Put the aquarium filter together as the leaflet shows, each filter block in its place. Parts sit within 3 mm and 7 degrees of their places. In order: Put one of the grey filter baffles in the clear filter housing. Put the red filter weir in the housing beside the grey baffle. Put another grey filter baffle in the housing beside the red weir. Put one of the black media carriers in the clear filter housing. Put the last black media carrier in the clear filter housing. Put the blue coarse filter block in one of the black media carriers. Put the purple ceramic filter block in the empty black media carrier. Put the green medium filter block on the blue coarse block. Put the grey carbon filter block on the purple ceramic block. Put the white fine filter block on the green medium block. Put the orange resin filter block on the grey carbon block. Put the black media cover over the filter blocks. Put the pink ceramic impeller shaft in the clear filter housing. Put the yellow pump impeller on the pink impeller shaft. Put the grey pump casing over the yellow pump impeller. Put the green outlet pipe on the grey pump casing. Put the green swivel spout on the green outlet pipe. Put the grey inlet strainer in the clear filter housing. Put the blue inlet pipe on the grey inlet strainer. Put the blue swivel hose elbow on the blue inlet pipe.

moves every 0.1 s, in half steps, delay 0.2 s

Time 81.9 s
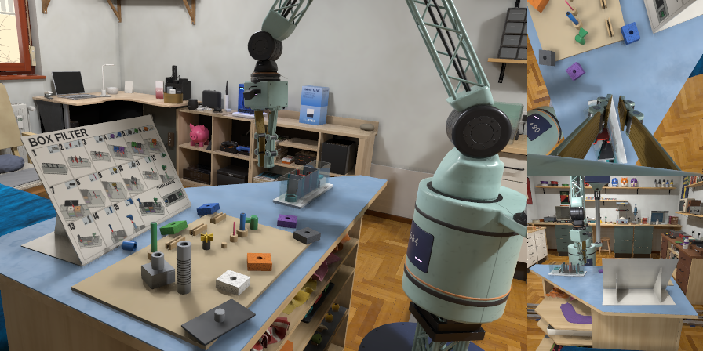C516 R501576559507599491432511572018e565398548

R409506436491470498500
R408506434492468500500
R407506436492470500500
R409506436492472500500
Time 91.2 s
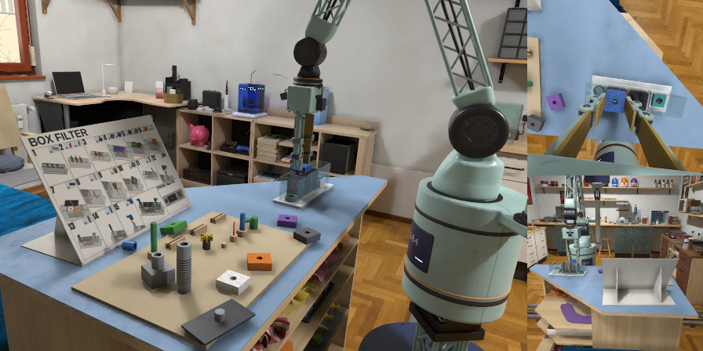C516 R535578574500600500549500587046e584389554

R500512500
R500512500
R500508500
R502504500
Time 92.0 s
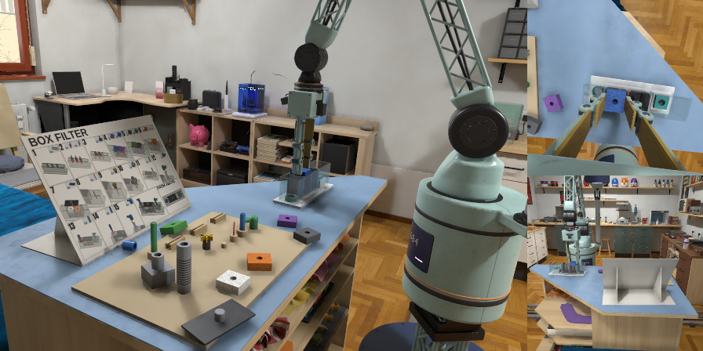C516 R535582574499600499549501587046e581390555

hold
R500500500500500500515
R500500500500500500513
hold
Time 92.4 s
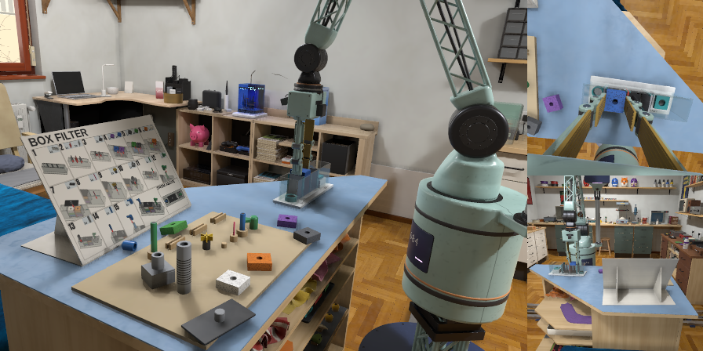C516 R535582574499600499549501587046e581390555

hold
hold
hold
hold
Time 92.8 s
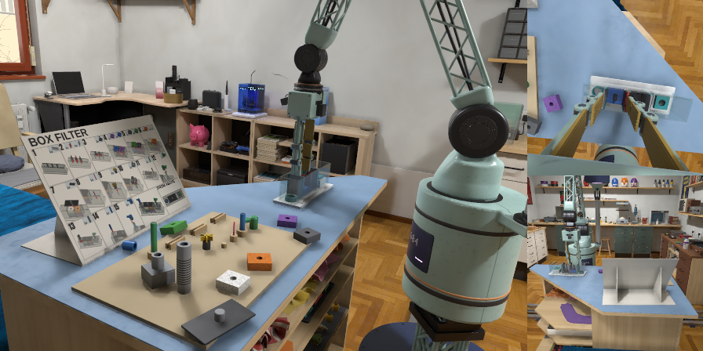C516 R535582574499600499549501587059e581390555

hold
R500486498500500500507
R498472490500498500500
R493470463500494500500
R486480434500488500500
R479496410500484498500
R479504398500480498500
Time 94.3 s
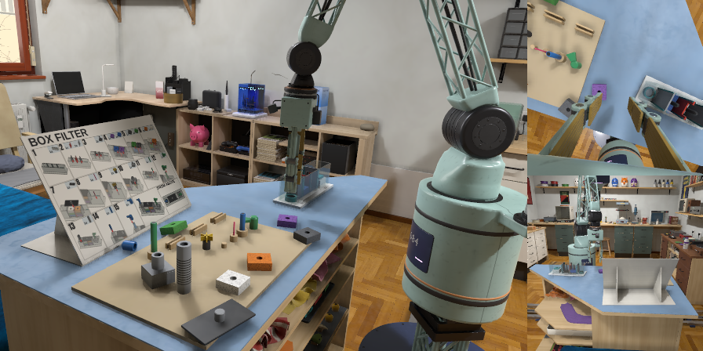C516 R525584528500600503521497598066e572392525

R496532476494492501500
R498522488
R500512498
hold
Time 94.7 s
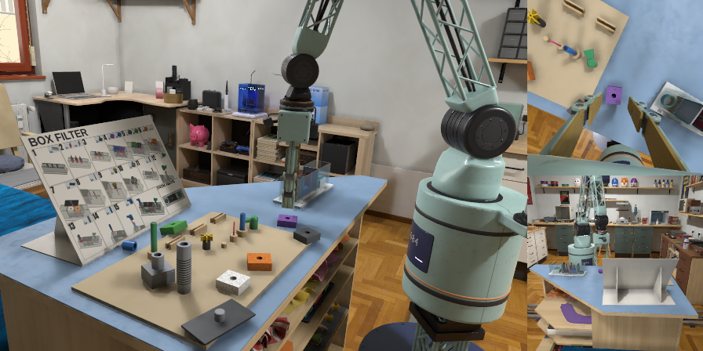C516 R523591520500600501514499599066e565396522

hold
hold
hold
R500512500
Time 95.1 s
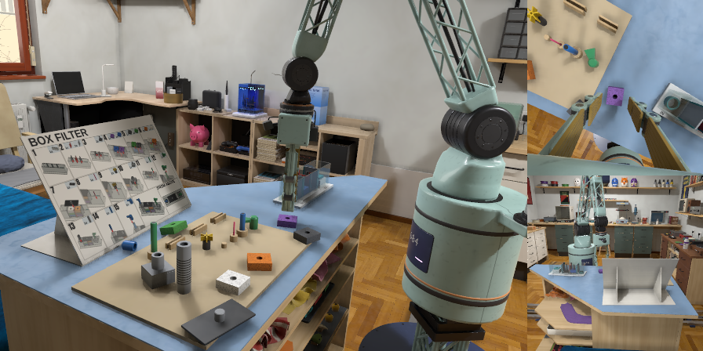C516 R523592520500600500514500599066e565396522

R500522500
R498534502
R500538502
R498538502
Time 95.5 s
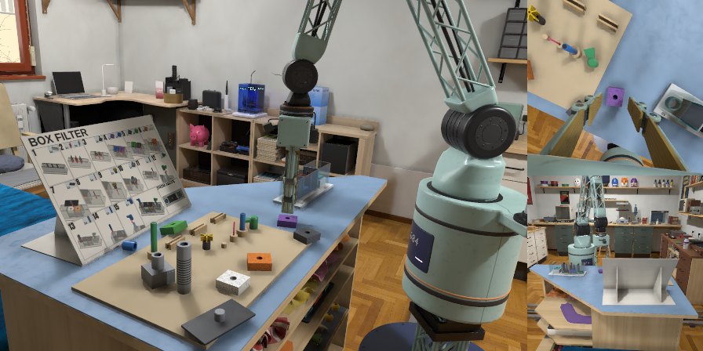C516 R523595520500600500514500599066e561399522

R500530500
R500520500
R500516500
hold
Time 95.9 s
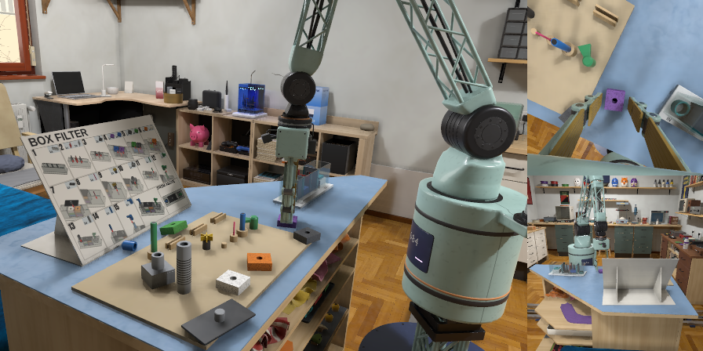C516 R523602520500600500514500599066e554403522

hold
hold
hold
hold
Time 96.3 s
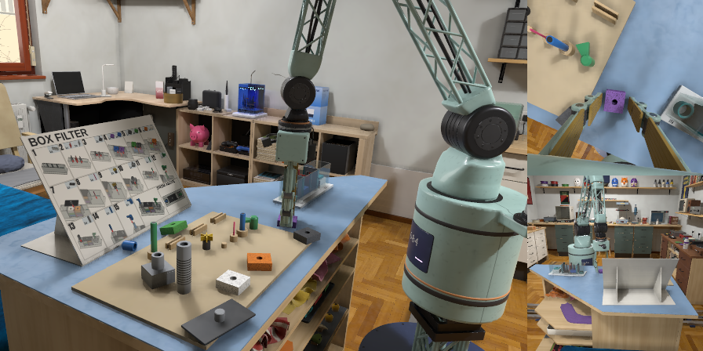C516 R523603520500600500514500599066e553404522

R500500500500500500468
hold
hold
hold
hold
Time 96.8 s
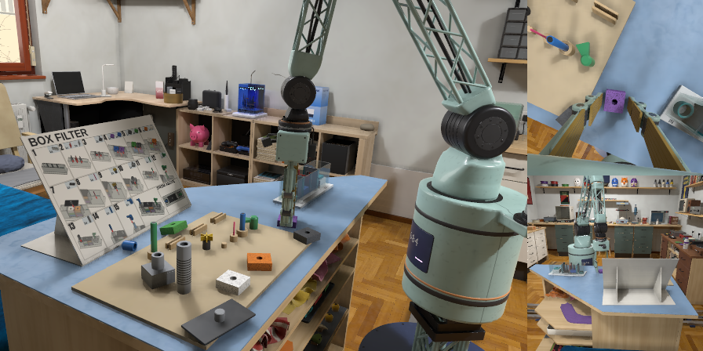C516 R523603520500600500514500599047e553404522

hold
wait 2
R500484500
R500466502
R503442507500502500500
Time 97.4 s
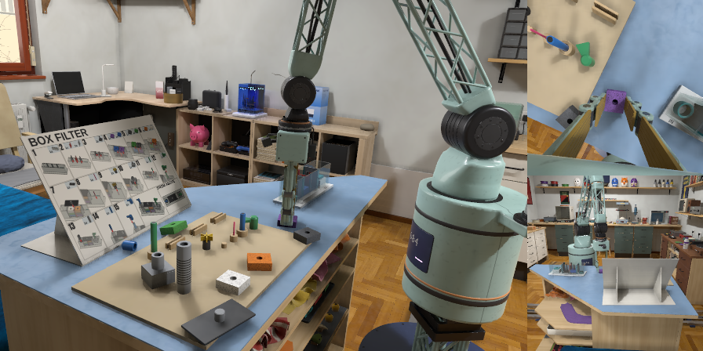C516 R523602520500600500514500599046e554403522

R505428517500506500500
R512422541500512498500
R518426566500514498500
R524440587500514498500
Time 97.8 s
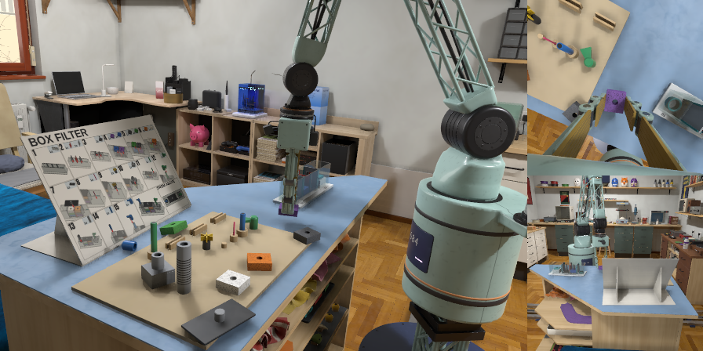C516 R524591523499600500517500599046e568394526

R528454596502516498500
R529470602504516497500
R530478604506516497500
R530482608506516499500
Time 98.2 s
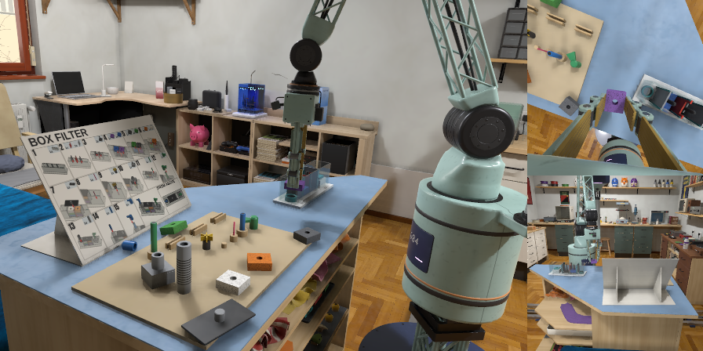C516 R530578543499600497528503596046e582388537

R532486608506516497500
R532488608506516497500
R530490606506516497500
R529494600507514497500
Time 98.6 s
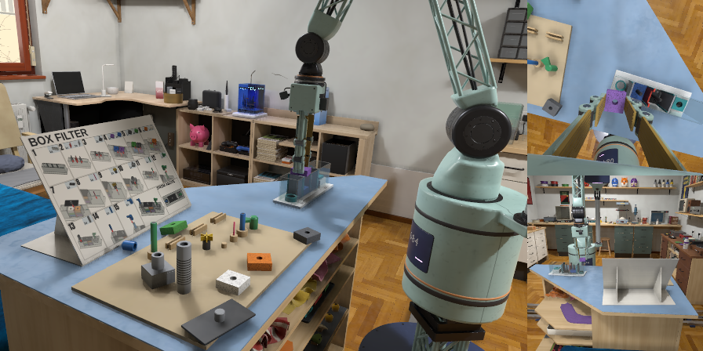C516 R535575562499600497538503593046e589386548

R527500591507512497500
R521508571507510497500
R516514554506508497500
R508520533
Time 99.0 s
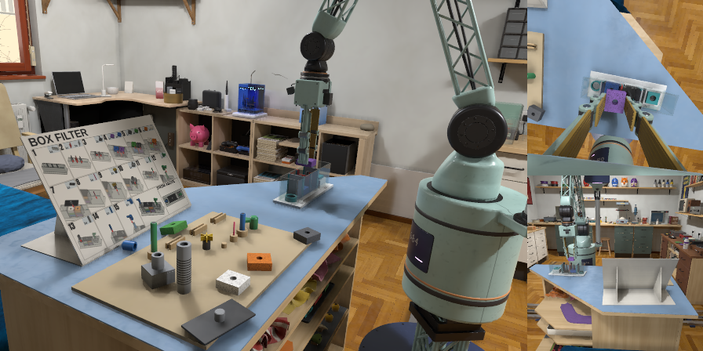C516 R541574583499600498547502588046e592386557

R505518515504502497500
R501512504
hold
hold
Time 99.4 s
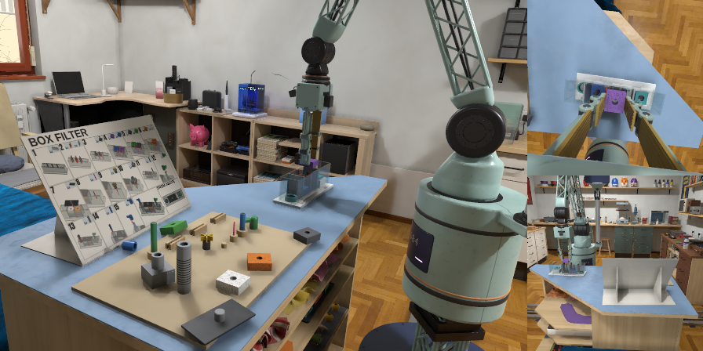C516 R542577587500600499549500587046e589388560

hold
R500500500
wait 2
R500502500500500502500
R500506502
R500510502
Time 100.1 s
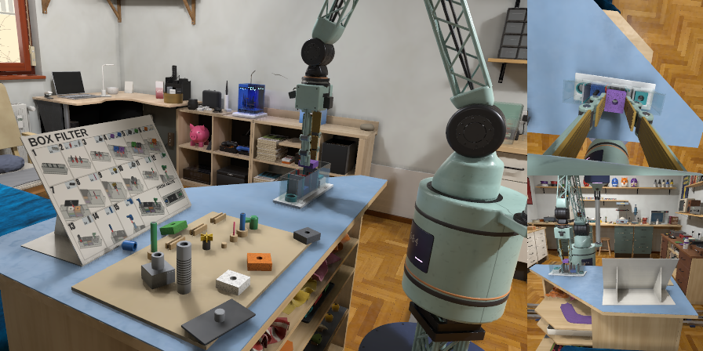C516 R542578587500600500549500587046e589388560

R500512502500500502500
R502512500
R502510500
R500510500
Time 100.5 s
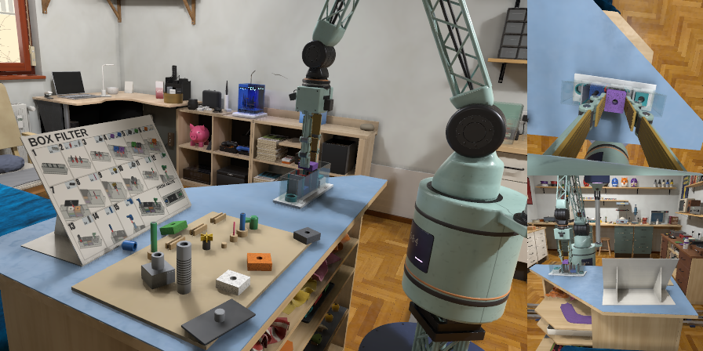C516 R542580587499600500549501587046e588389562

R500508500
R500508500
hold
R500504500
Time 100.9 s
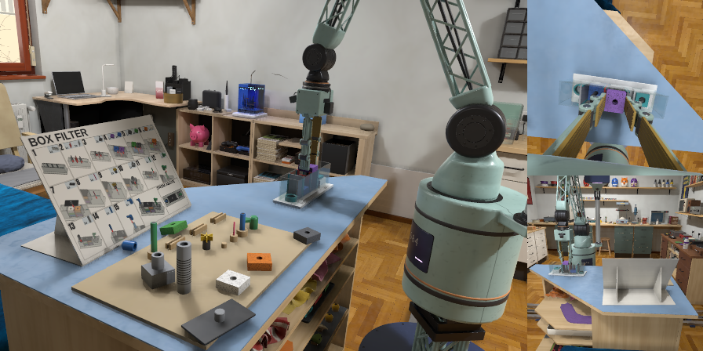C516 R542582587499600500549501587046e586390563

hold
hold
hold
hold
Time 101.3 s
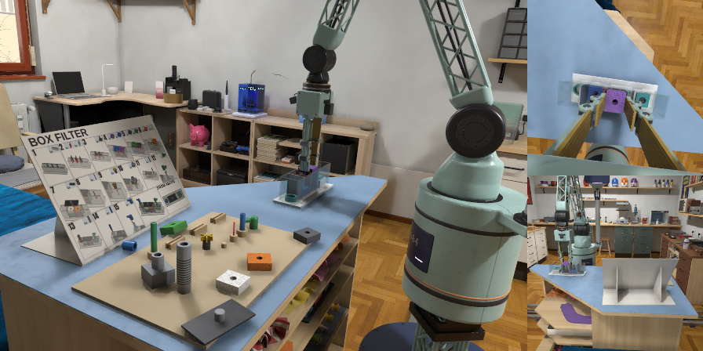C516 R542582587499600500549501587046e586390563

R500500500500500500514
R500500500500500500513
hold
hold
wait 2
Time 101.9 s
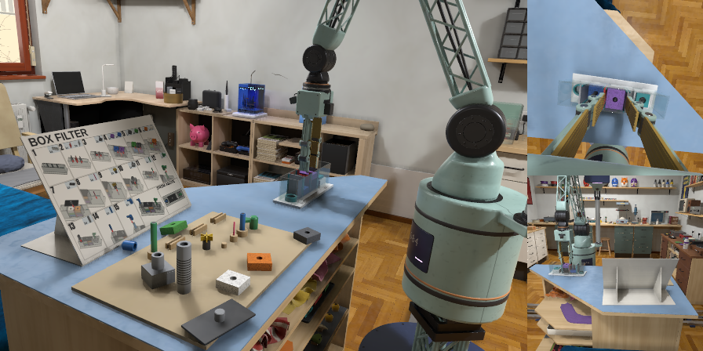C516 R542582587499600500549501587059e586390563

hold
hold
R498484498500500498513
R493470493
R471466473500500498500
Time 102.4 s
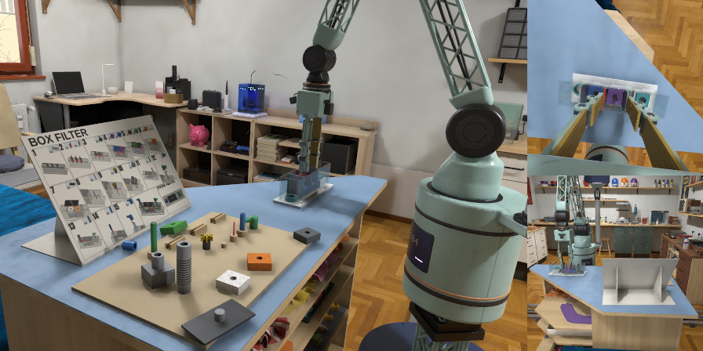C516 R542582587499600500549500587060e586390562

R444478449497500496500
R424490431497500493500
R419500424495500493500
R414508420495500493500
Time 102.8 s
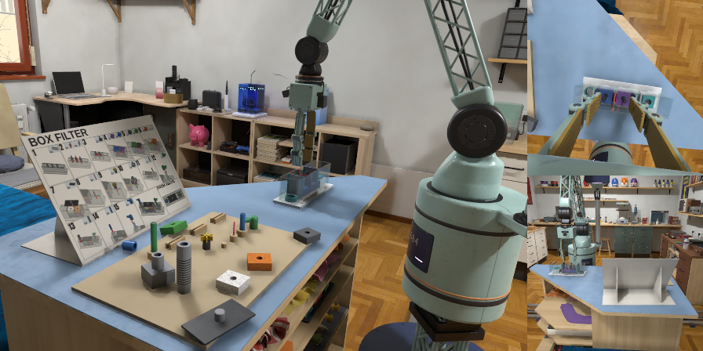C516 R533576579502600500549499587072e585389555

R414510420493500495500
R414510419491498496500
R414510420491498496500
R414512420491500496500
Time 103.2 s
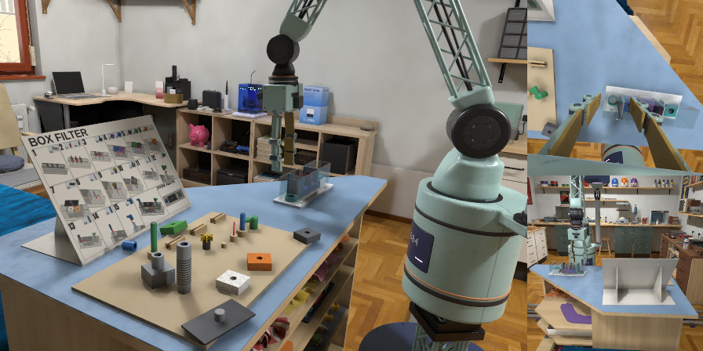C516 R515577563508600498549498587072e571394548

R414512419491500496500
R414512420491500496500
R414512419491500496500
R414512420491500496500
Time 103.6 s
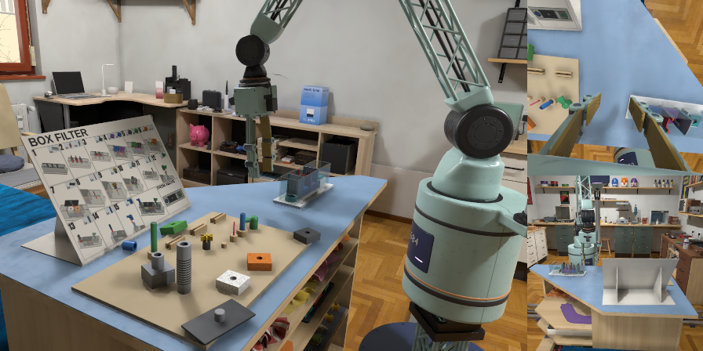C516 R498579546513599495548498588072e557402540

R414510420491500496500
R412512421491500496500
R414512420491500496500
R414512420491500496500
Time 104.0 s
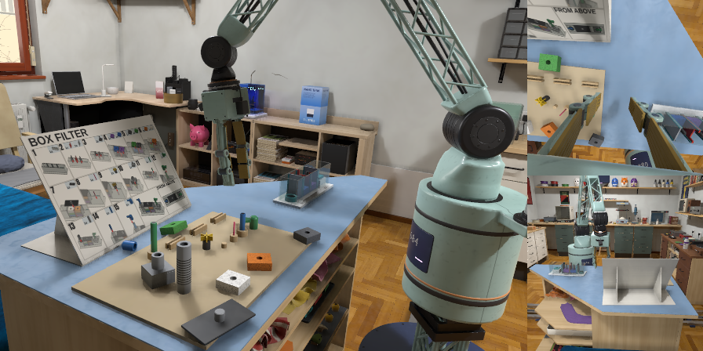C516 R478581528520598491548498588072e544411533

R414512420491500496500
R414514420493500497500
R414514420493500497500
R417516426493500497500
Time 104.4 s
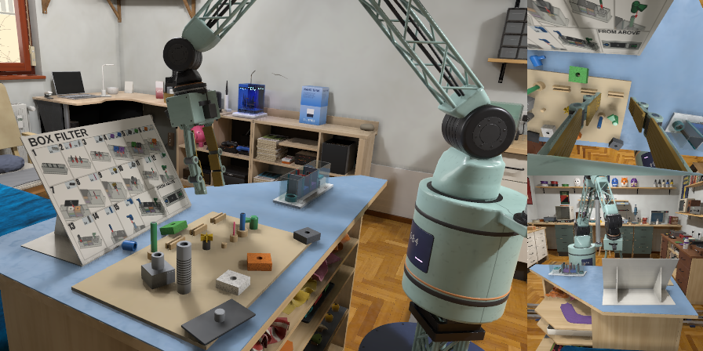C516 R463583514524596489547498588072e531423525

R424520433493502497500
R441524444494502499500
R455526457494502499500
R473524477
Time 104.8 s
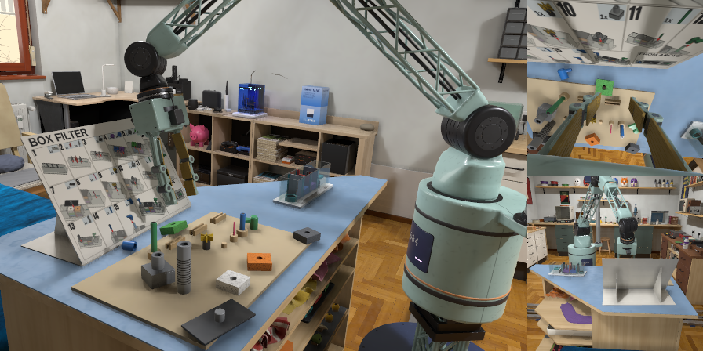C516 R448586500528595487547498588072e519436518

R486522488
R495512497496500503500
hold
hold
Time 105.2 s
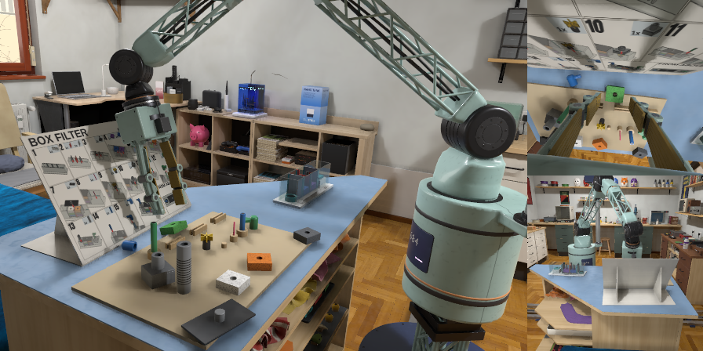C516 R444590497529595485547500588072e516441517

hold
hold
R502512500
R504524499
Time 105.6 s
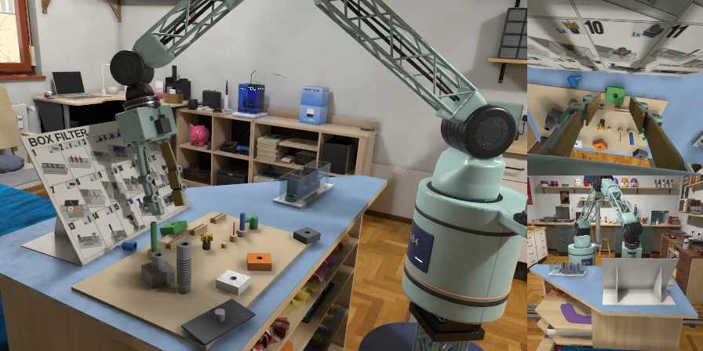C516 R444590497528595484547501588072e516441517

R508536499
R507538497500500502500
R507534497
R507530497
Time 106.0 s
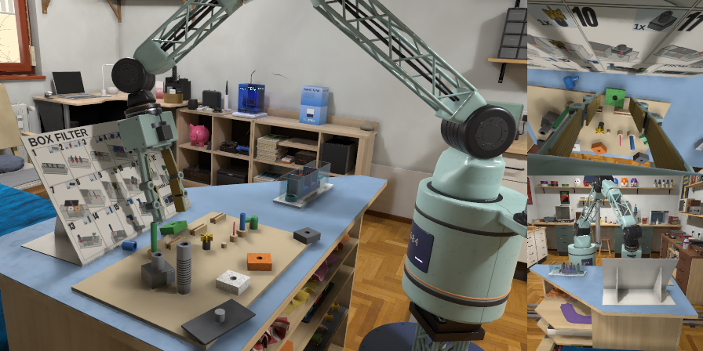C516 R445597496528595484547501588072e514443517

R506522497
R506516497
hold
hold
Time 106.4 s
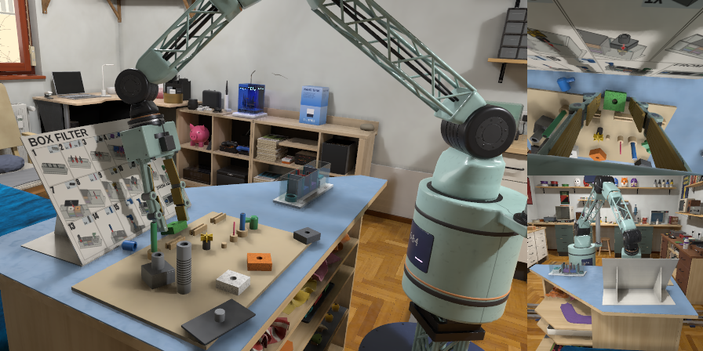C516 R447602496528595485547501588072e513445516

hold
hold
hold
R500500500500500500468
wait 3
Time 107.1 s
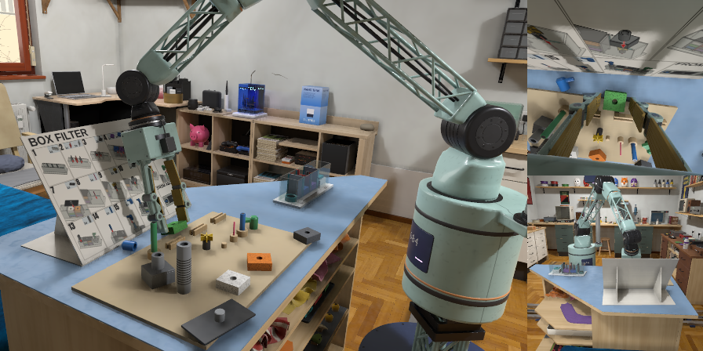C516 R447602496527595485547501588072e513444516

hold
hold
hold
hold
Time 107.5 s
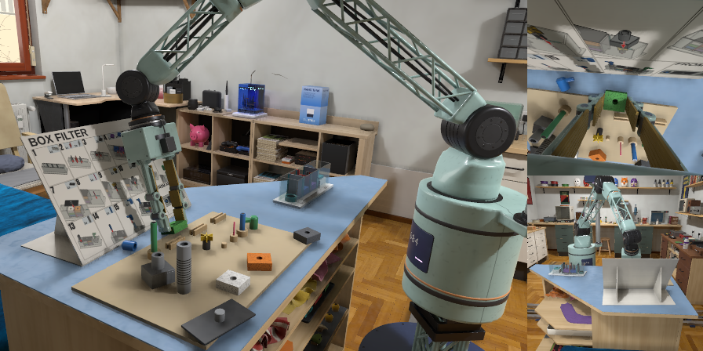C516 R447602496527595485547501588052e513444516

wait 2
R500484500
R503468504500498500500
R515452515502490502500
R532452529503482504500
R556456549503472506500
R573464566503464506500
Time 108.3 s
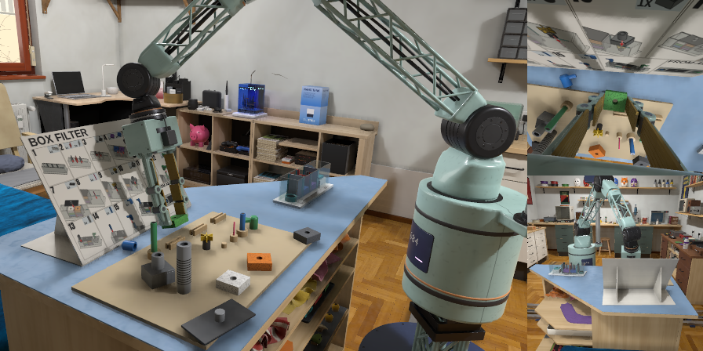C516 R449595498527595486543501590052e518438517

R583472572503462506500
R583478572505460505500
R582482570505460503500
R580482570505460503500
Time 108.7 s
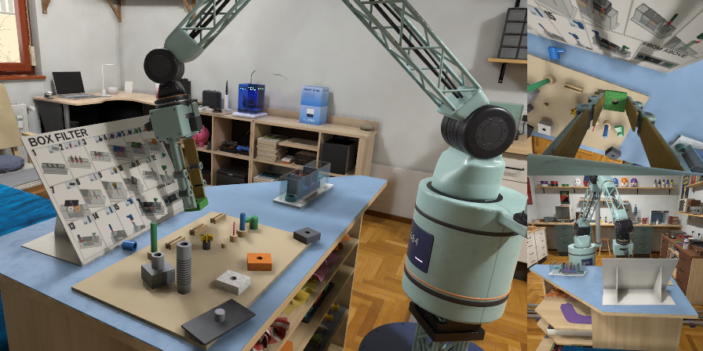C516 R463588511523597492520503598052e531423522

R578482569505460505500
R576482569505460505500
R576482567503460506500
R576482567501460504500
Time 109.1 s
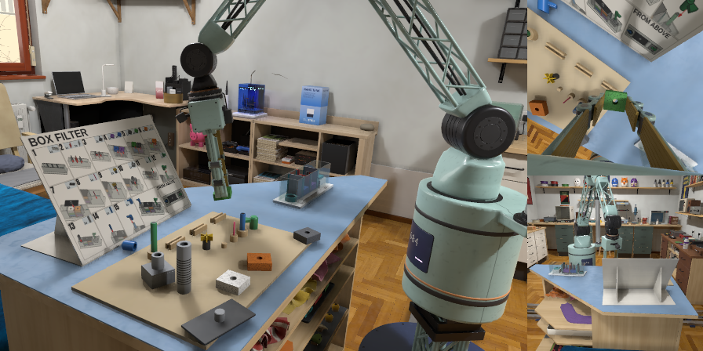C516 R480585525518598500492502600052e543411527

R576482567501460504500
R576484567501462504500
R578482567499462504500
R578482567499460504500
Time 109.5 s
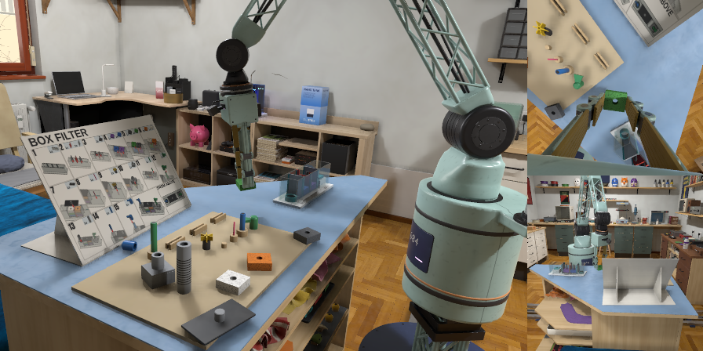C516 R495581539512599503464501593052e557401533

R578482569499460504500
R578484571499462504500
R581484572499462504500
R581484572496462503500
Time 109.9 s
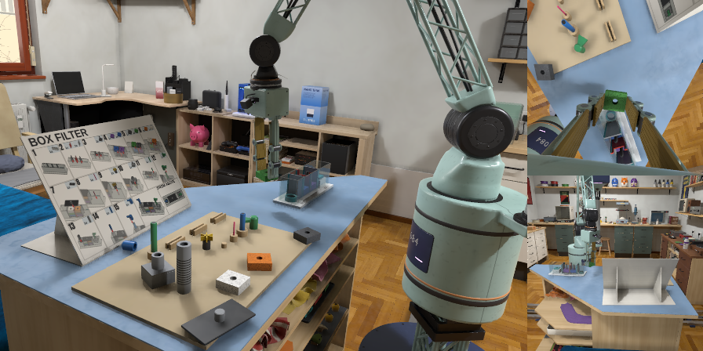C516 R513577554505600503437500577052e571393541

R578486567496464503500
R571492562498468500500
R559500552500474500500
R544508541500480498500
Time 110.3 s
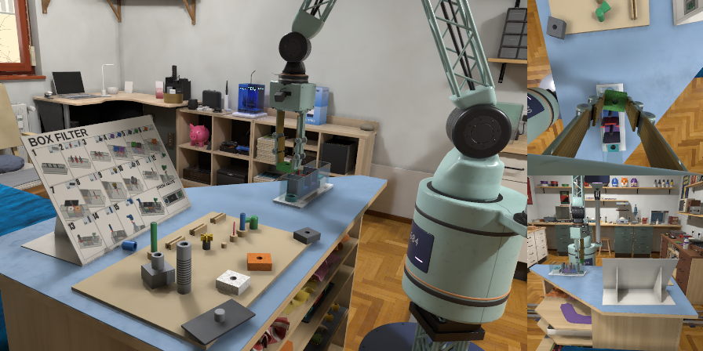C516 R527575567500600500421500561052e585388549

R527514525502488498500
R515516514502492498500
hold
hold
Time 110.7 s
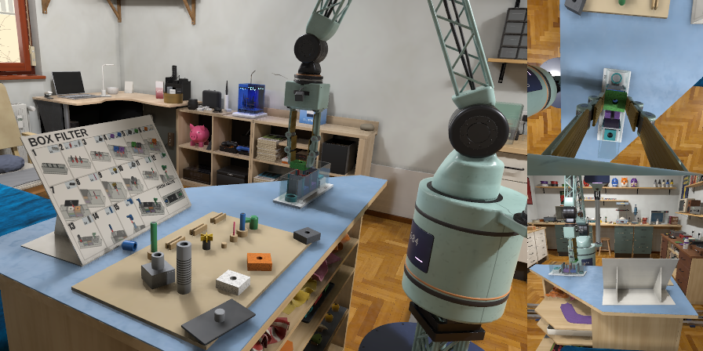C516 R535577574499600499414500550052e586388553

hold
hold
R500502500
hold
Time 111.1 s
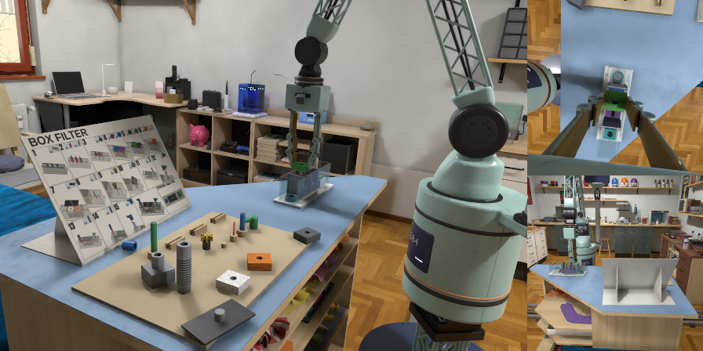C516 R535577574500600500413500549052e586388553

hold
hold
hold
R498502500
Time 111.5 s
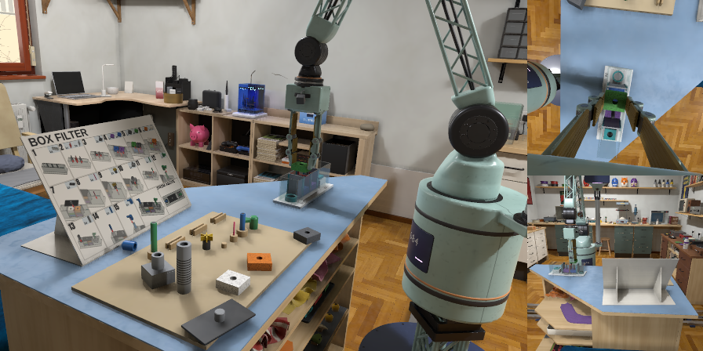C516 R535577574500600499413500549052e586388553

R498506500500500498500
R498510500
R498510500
R500510500
R500512500
